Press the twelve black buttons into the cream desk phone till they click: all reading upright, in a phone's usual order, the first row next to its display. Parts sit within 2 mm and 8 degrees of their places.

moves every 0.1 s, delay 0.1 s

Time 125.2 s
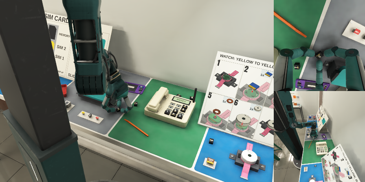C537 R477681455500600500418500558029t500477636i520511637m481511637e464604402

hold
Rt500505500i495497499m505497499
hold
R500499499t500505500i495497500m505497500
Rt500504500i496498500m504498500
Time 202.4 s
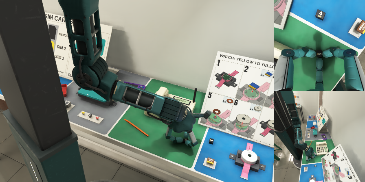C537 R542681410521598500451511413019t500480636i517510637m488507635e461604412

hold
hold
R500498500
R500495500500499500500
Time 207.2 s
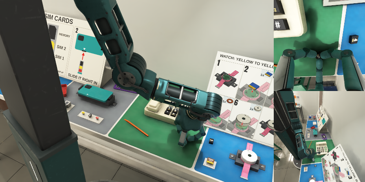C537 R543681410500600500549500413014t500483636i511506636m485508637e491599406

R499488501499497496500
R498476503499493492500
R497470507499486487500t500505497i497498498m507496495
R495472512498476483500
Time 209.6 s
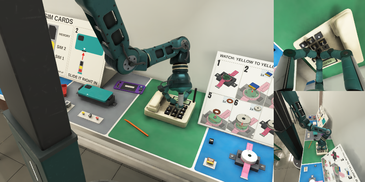C537 R539668448500600500495500600014t500483636i510506635m486508637e485600427

hold
hold
R501500500
R501501500
R500503500
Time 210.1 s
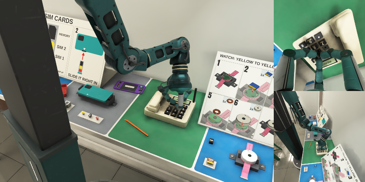C537 R538669448500600500495500600014t500483636i510506636m485508636e485600427

R499504500499500499500
R499504500499500498500
R499504500499500498500
R500504500
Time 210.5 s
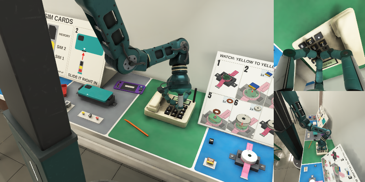C537 R538670448502600499495501600014t500483636i510506636m485508636e485600427

R500503500
R500502500
R500502500
R500502500
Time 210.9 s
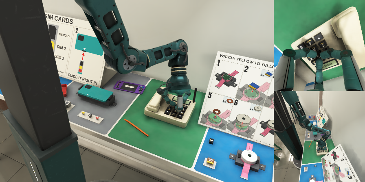C537 R538671448503600499495501600014t500483636i510506636m485508636e485600428

R500502500
R500503500
R500503500
R500503500
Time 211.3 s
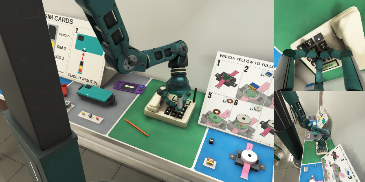C537 R538672448502600499495501600014t500483636i510506636m485508636e485600428

R500500500t500506495i498499499m507495495
Rm507495496
hold
Rt500506496m507495495
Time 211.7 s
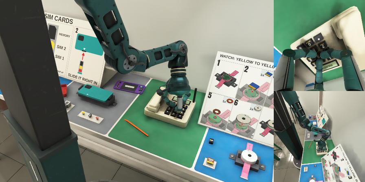C537 R538673448503600499495501600014t500483636i510506636m485508636e485600428

hold
hold
Rt500504498i499500500m504497497
Rt500501500m501499500
Rt500499500i501500500m499500500
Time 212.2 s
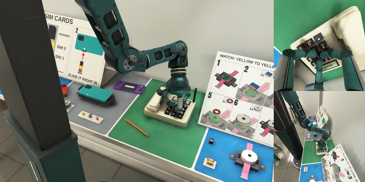C537 R538673448503600499495501600014t500483636i510506636m485508636e485600428

Rt500498500i502501500m498501500
Rt500497500i503502500m497502500
Rt500497500i503502500m497502500
Rt500499500m497502500
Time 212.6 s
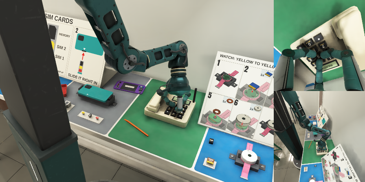C537 R538673448503600499495501600016t500482636i511506636m485509636e485600428

hold
hold
R500498500
R500497500
R500496499i504502500m501499500
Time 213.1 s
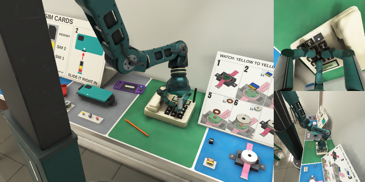C537 R538672448503600499495501600021t500480636i513508636m481511636e485600428

R500496499
R500497500
Ri502501501
hold
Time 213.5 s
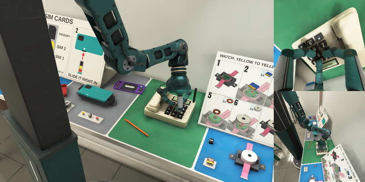C537 R538671448502600499495501600023t500480636i517510636m482510636e484600427

R500500500t500499501
Rt500504501i496498500m503498501
R501500499m508495501
R502500499501500501500t500505500i495497500m504498500
R502500499501500502500t500505500i496497500m505497500
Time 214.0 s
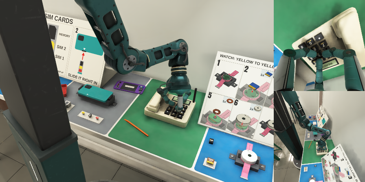C537 R538671448502600499495501600016t500483637i515508637m487508637e484600427

R502501499501500502500t500504500i496497500m503498500
R501502500t500504500m503498500
R500503500t500501499i497498498m503498498
R500503501t500501500i499499500m501500500
